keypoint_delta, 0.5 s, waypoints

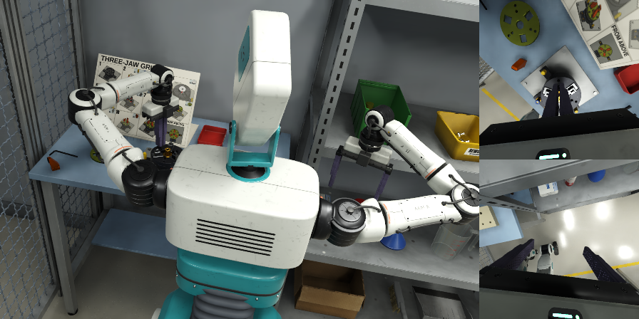R 448 787 997, 0 100 0, 88 0 -47, 128. L -181 861 1264, 0 100 0, 61 0 79, 4. Base. Camera 969, 7 58 81, 99 -12 0

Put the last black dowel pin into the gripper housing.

R500500500 L500507500498500497503500504 B500500500
